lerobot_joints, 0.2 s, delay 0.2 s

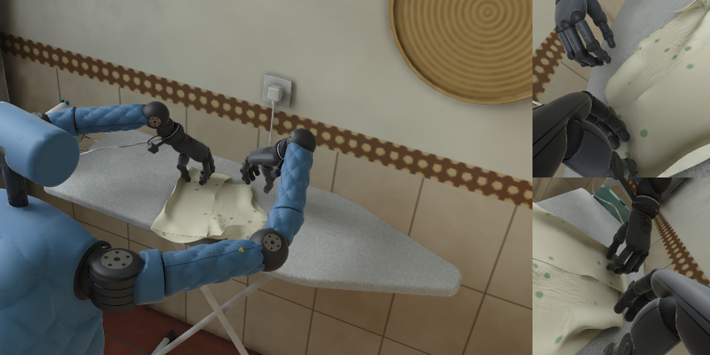R joints 100 48 -59 67 109 -86 -58, 664 -311 942, 15 7 -99, 21 97 10, 40, tips 17 19 124, 26 75 125, 6 75 125, -15 75 121. L joints 112 -1 -86 60 91 -60 -7, 655 -123 898, 10 4 -99, -41 91 0, 22, tips 17 -28 124, 25 -66 124, 6 -66 124, -14 -66 121. Torso joints 175. Camera -645 -861 1930, 77 31 -56, 42 -91 7
{"right_j1.pos": 100.4, "right_j2.pos": 47.9, "right_j3.pos": -58.6, "right_j4.pos": 67.1, "right_j5.pos": 108.9, "right_j6.pos": -85.7, "right_j7.pos": -58.5, "right_grip.pos": 41, "right_thumb_x.pos": 16.9, "right_thumb_y.pos": 18.7, "right_thumb_z.pos": 123.7, "right_index_x.pos": 26.1, "right_index_y.pos": 74.8, "right_index_z.pos": 124.6, "right_middle_x.pos": 5.6, "right_middle_y.pos": 74.8, "right_middle_z.pos": 124.6, "right_ring_x.pos": -15.1, "right_ring_y.pos": 75.1, "right_ring_z.pos": 121.0, "left_j1.pos": 111.7, "left_j2.pos": -1.0, "left_j3.pos": -85.5, "left_j4.pos": 59.5, "left_j5.pos": 91.3, "left_j6.pos": -59.7, "left_j7.pos": -6.6, "left_grip.pos": 22, "left_thumb_x.pos": 17.2, "left_thumb_y.pos": -27.7, "left_thumb_z.pos": 123.8, "left_index_x.pos": 25.2, "left_index_y.pos": -65.6, "left_index_z.pos": 124.4, "left_middle_x.pos": 5.6, "left_middle_y.pos": -65.8, "left_middle_z.pos": 124.4, "left_ring_x.pos": -14.3, "left_ring_y.pos": -65.9, "left_ring_z.pos": 120.8, "t1.pos": 174.9}

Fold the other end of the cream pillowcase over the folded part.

{"right_j1.pos": 98.9, "right_j2.pos": 45.6, "right_j3.pos": -58.8, "right_j4.pos": 64.0, "right_j5.pos": 110.4, "right_j6.pos": -88.0, "right_j7.pos": -67.5, "right_grip.pos": 41, "right_thumb_x.pos": 17.0, "right_thumb_y.pos": 18.7, "right_thumb_z.pos": 123.7, "right_index_x.pos": 25.9, "right_index_y.pos": 74.7, "right_index_z.pos": 124.6, "right_middle_x.pos": 5.6, "right_middle_y.pos": 74.6, "right_middle_z.pos": 124.5, "right_ring_x.pos": -14.9, "right_ring_y.pos": 74.8, "right_ring_z.pos": 121.0, "left_j1.pos": 111.5, "left_j2.pos": -1.2, "left_j3.pos": -85.8, "left_j4.pos": 59.3, "left_j5.pos": 91.2, "left_j6.pos": -59.7, "left_j7.pos": -6.8, "left_grip.pos": 23, "left_thumb_x.pos": 17.3, "left_thumb_y.pos": -27.6, "left_thumb_z.pos": 123.9, "left_index_x.pos": 25.2, "left_index_y.pos": -66.6, "left_index_z.pos": 125.3, "left_middle_x.pos": 5.6, "left_middle_y.pos": -66.0, "left_middle_z.pos": 124.5, "left_ring_x.pos": -13.9, "left_ring_y.pos": -66.3, "left_ring_z.pos": 120.8, "t1.pos": 175.5}
